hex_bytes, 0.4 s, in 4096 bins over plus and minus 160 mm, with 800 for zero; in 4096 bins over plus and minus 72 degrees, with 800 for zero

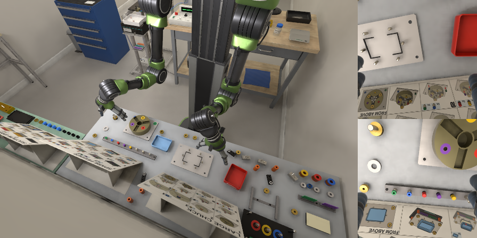R -415 775 585, 0 100 0, 98 0 -18, 126, tips 0 -74 146, 12 72 147, -12 72 147. L 125 763 335, 0 100 0, 79 0 -62, 126, tips 0 75 145, 12 -74 147, -12 -74 147. Base. Camera 1808, -4 81 58, 100 4 0

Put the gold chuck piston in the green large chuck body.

A276489D37FC8008E24538008D180580072C80580072C805800800800800800800000800800800800800800800800800800800800
